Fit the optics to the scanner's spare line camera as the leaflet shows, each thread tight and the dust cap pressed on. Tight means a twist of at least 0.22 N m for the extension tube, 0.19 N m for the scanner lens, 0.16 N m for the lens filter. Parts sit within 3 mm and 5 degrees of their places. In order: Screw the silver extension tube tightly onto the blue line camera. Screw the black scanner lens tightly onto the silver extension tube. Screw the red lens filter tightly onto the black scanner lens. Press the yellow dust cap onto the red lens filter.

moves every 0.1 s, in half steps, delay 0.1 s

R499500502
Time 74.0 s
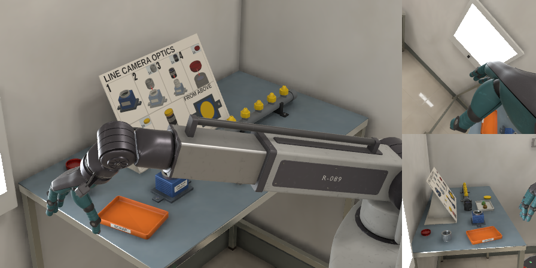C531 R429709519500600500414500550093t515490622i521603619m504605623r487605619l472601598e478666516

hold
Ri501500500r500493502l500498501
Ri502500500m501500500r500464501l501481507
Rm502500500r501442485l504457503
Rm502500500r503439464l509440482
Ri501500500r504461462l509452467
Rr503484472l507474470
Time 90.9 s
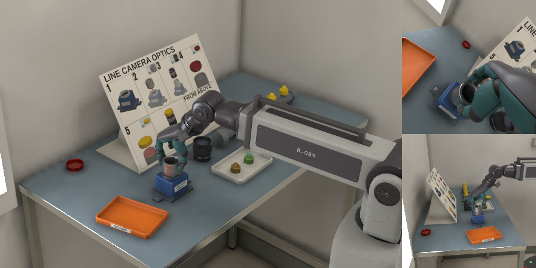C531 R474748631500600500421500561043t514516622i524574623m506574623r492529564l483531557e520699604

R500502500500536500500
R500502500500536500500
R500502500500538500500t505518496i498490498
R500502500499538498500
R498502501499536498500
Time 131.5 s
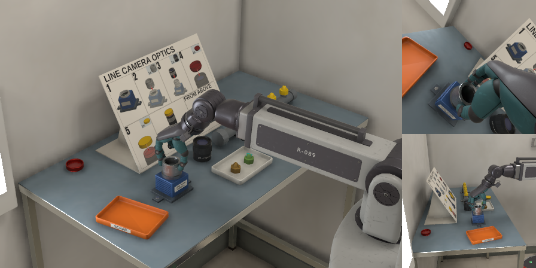C531 R474748631500600500418500558043t516515622i524573623m506573623r492529564l483531557e520699605

R500502500500538500500
R502502499500536500500
R502502499500536500500
R502502499502536499500
R502502499502536499500
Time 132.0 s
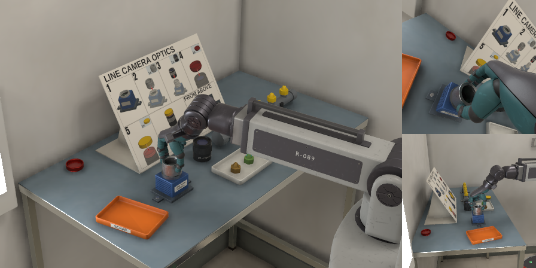C531 R474748631499600500443500582043t515515622i524573623m506574623r492529564l483531557e515699599

R500502500499536498500
R500500500499536498500
R499500498500536500500
R501502498500536500500
R502502499500538500500
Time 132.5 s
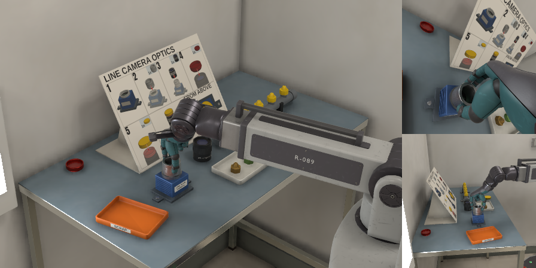C531 R474748631500600500474500597043t514515622i524573623m506574623r492529564l483531557e508699595

R501502498500536500500
R499500498499536498500
R499500498499536498500
R499500498500536500500
R499500498500536500500
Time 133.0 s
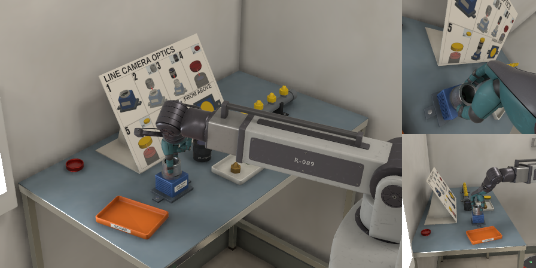C531 R474748631500600500509500600043t515515622i524573623m506574623r492529564l483531557e499699594

R499500498499536498500
R499500498499536498500
R499500498500536500500
R499500498500536500500
R499500496498536501500
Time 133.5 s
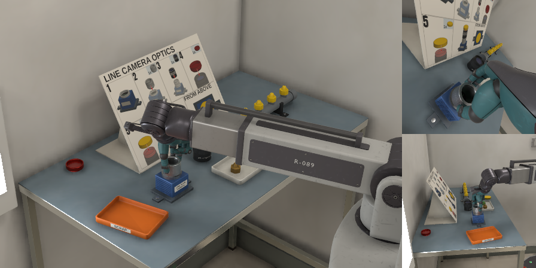C531 R475748631500600501542500591043t515515622i524573623m506574623r492529564l483531557e490699595

R499500496498536501500
R498502499499536498500
R498502499499530498500
R498500499498524501500
R498502499498520501500
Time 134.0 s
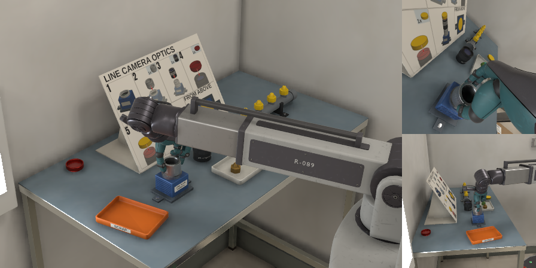C531 R475748631500600501569500572043t515515622i524573623m506574623r492529564l483531557e482699599

R498502499499514498500
R497502497499508498500
hold
hold
Rt501513498i499490499m500491498
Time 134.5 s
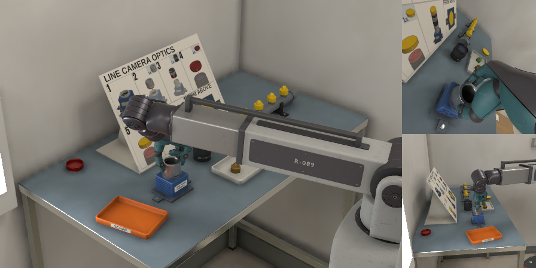C531 R475748631500600500577500564043t515515622i524573623m506574623r492529564l483531557e479699601

Rt500505499i500497499m500497499r500500499
Rt500499500i500501500m500501500r500500499
Rr499500500
Rt500498500i499500500r499500500
R498500501m500500499r500500499
Rt500497500i500502500m500502500r500500499
Rt500494500i500508500m500508500r500500503l500500503
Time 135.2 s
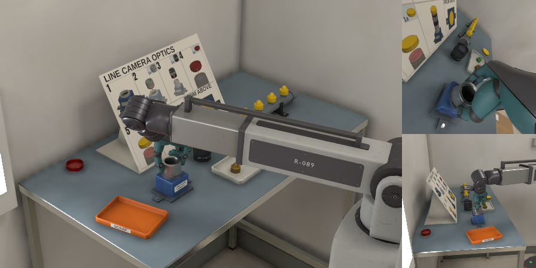C531 R474748631500600500577500564048t515514622i524576623m506577623r492529565l483531557e479699601

Rt500493500i500512500m500511500r500501507l500500505
Rt500496500i500509500m500508500r499501505l499501510
Rt499500500i500503500m500503500r499503506l500500506
Rt500502500r499502507l500501505
Rr500500505l500502504
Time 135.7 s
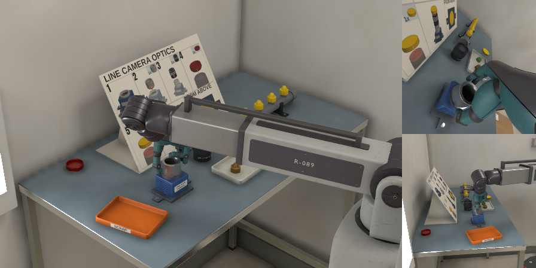C531 R474748630500600500577500564065t515507622i524588623m507587623r492530572l482531564e478699601

Ri500499500r500500504l500502504
Rl500501504
R501502502500494500500
R501502502500486500500
R501500502500482500500
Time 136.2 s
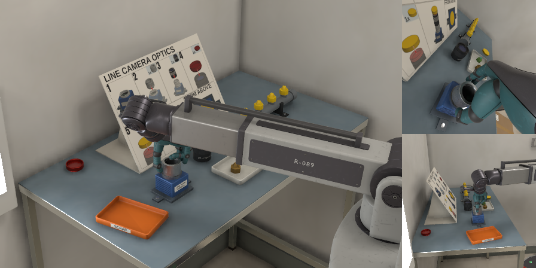C531 R474748631500600500576500565063t515509622i524586623m507587623r491531578l482533570e479699601

R501500502500478500500
R499500502500470500500l500500501
R499500502500466500500
R501500502501464502500
R501500502501462502500
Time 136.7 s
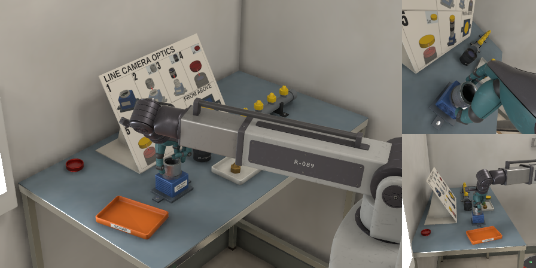C531 R474748631501600500557500582062t515509622i524586623m507587623r491531579l482532570e484699597

R501500502500462500500
R501500502500464500500
R501500502500464500500
R499500502500462500500
R499500502501462502500
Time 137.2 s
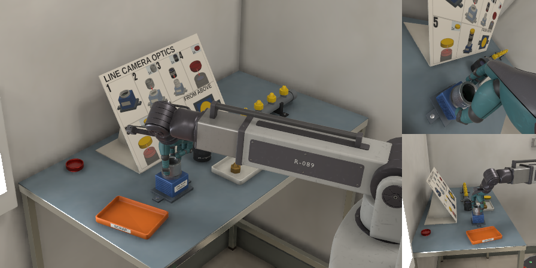C531 R474748631501600500524500597062t515509622i524586623m507587623r491531579l482532570e494699594

R501500502499464502500
R499500502498464501500
R499500502500462500500
R501500502501462502500
R501500502501464502500
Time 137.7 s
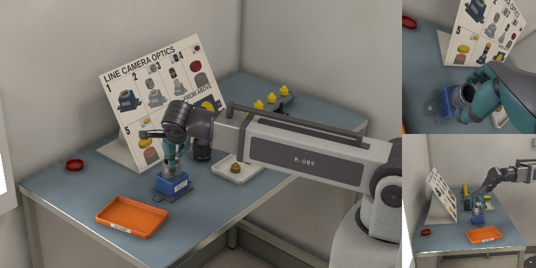C531 R474748631501600500488500599062t515509622i524586623m507587623r491531579l482532570e504699594

R498500501500464500500
R498500501500464500500
R499500502500462500500
R501500502498462501500
R501500502499464502500
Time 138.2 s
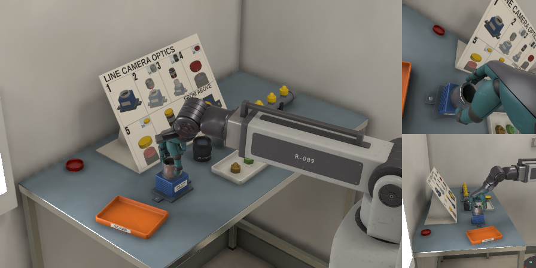C531 R474748631501600500453500588062t515509622i524586623m507587623r491531579l482532570e512699597

R499500502501464502500
R499500502500464500500
R501500502500462500500
R501500502498462501500
R498500501498464501500
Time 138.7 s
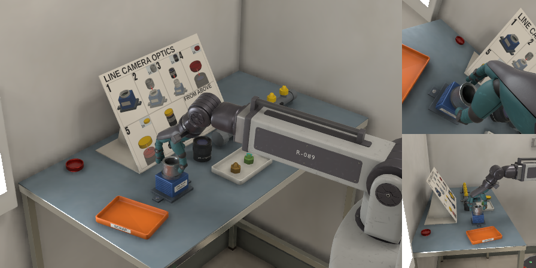C531 R474748631500600501425500566062t515509622i524586623m507587623r491531579l482532570e518699602

R499500502500464500500
R499500502500462500500
R501500502498462501500
R500502500498462501500
R501502502500464500500
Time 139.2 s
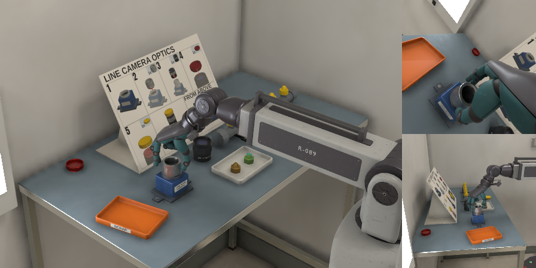C531 R474748631500600500406500535062t515509622i524586623m507587623r491531579l482532570e521699610

R501500502500464500500
R500500500498462501500
R500502500498462501500
R501502502500464500500
R499500502499464498500
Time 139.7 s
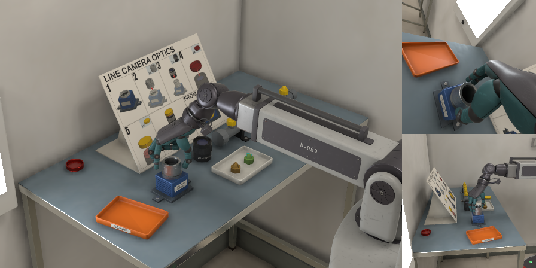C531 R474748630500600500400500499062t515509622i524586623m507587623r491531579l482532570e521699618

R498500501499462498500
R498500501498462501500
R501500502498464501500
R501500502499464498500
R500500500499470498500
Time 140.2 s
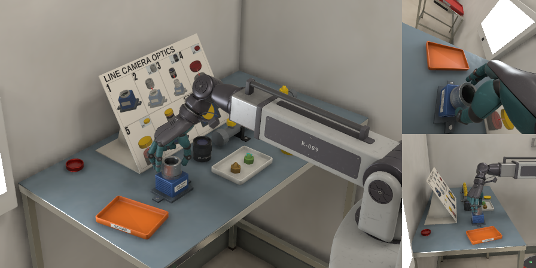C531 R474748630500600500407500464062t515509622i524586623m507587623r491531579l482532570e517699627

R498500501498476501500
R499502502498480501500
R499502502500486500500
R501500502500492500500
hold
